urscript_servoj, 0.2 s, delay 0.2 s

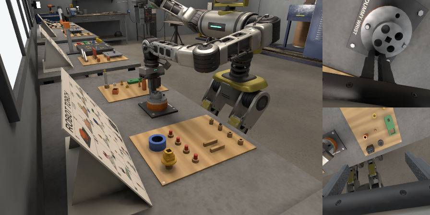R joints 135 60 -102 103 -62 112 -124, 367 -292 1141, 0 0 -100, -17 -99 0, 110. L joints 76 6 -84 85 75 -93 2, 422 -44 853, 1 1 -100, 97 24 1, 9. Torso joints 367. Base. Camera 814 836 1236, -40 -81 -44, -89 45 -2
servoj([2.3532, 1.0429, -1.7739, 1.7908, -1.0746, 1.9471, -2.1691]) # right
rq_move(0) # right
servoj([1.3339, 0.0992, -1.4743, 1.4778, 1.3155, -1.6249, 0.0335]) # left
rq_move(235) # left
set_torso([0.367])
set_base([0.000, 0.000, 0.0000])

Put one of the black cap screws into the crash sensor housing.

servoj([2.3529, 1.0423, -1.7740, 1.7891, -1.0747, 1.9475, -2.1700]) # right
servoj([1.3536, 0.1082, -1.5027, 1.4884, 1.3512, -1.5965, -0.6693]) # left
rq_move(255) # left
set_base([0.000, 0.000, -0.0001])
